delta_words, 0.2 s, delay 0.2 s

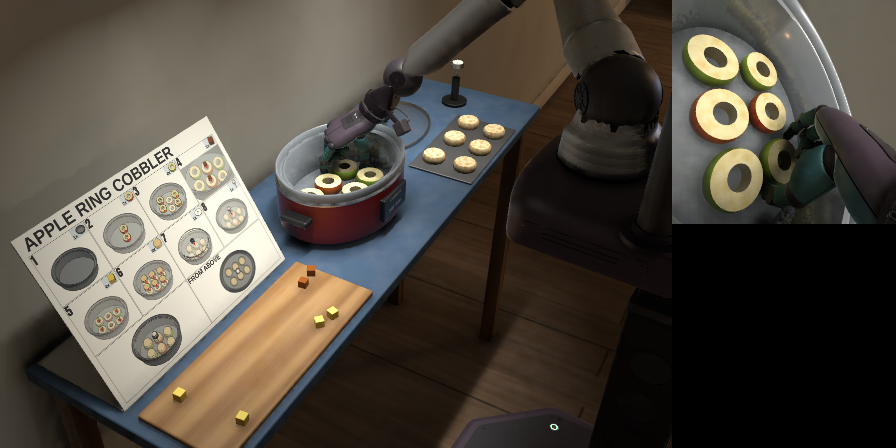R 3 837 1336, -4 98 20, -97 0 -23, 44, tips 15 6 124, 15 87 125, 6 44 74, -10 40 63, -22 40 57. Base. Camera 890, -1 59 81, 100 2 0

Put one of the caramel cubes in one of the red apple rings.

R up 17 open 1t500500500i500501500m500500500r500500502l500500502
